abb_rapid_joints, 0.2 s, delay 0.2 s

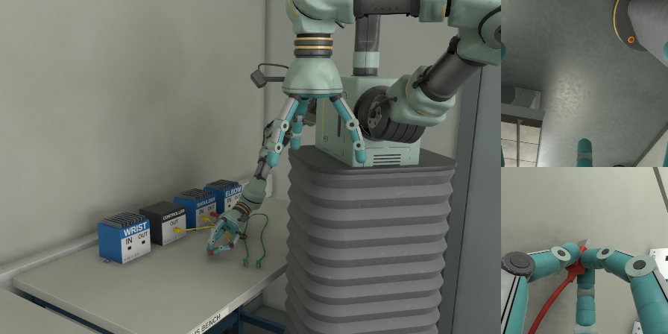R joints 19 70 -77 108 103 17 1, 384 -280 39, 66 52 -55, 75 -52 41, 5, tips 0 -13 146, 4 3 143, -11 8 146. L joints 8 121 9 119 -90 109 -96, 299 412 484, 0 0 -100, 0 -100 0, 142, tips 0 82 147, 71 -41 147, -71 -41 147. Torso joints 488. Base. Camera 537 1131 627, -19 -96 -22, -98 19 1
T_ROB_R: MoveAbsJ [18.9,69.6,-77.4,108.1,102.6,17.1,1.5], vmax, fine, tool0;
T_ROB_R: g_MoveTo 5.2;
T_ROB_R: Set_thumb [0.0,-13.4,146.1];
T_ROB_R: Set_index [4.1,2.7,142.6];
T_ROB_R: Set_middle [-10.8,8.0,146.1];
T_ROB_L: MoveAbsJ [8.3,120.7,9.2,119.3,-89.8,109.1,-95.5], vmax, fine, tool0;
T_ROB_L: g_MoveTo 142.1;
T_ROB_L: Set_thumb [0.0,82.0,146.6];
T_ROB_L: Set_index [71.1,-41.0,146.5];
T_ROB_L: Set_middle [-71.1,-41.0,146.5];
Set_torso [487.5];
Set_base [0.0,0.0,0.0];

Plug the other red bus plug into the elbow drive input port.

T_ROB_R: MoveAbsJ [-0.1,76.0,-76.8,116.0,72.5,47.5,22.7], vmax, fine, tool0;
T_ROB_R: g_MoveTo 4.0;
T_ROB_R: Set_thumb [0.0,5.2,135.4];
T_ROB_R: Set_index [-7.9,-5.3,133.6];
T_ROB_R: Set_middle [8.2,-12.0,130.1];
Set_base [0.1,0.0,0.0];
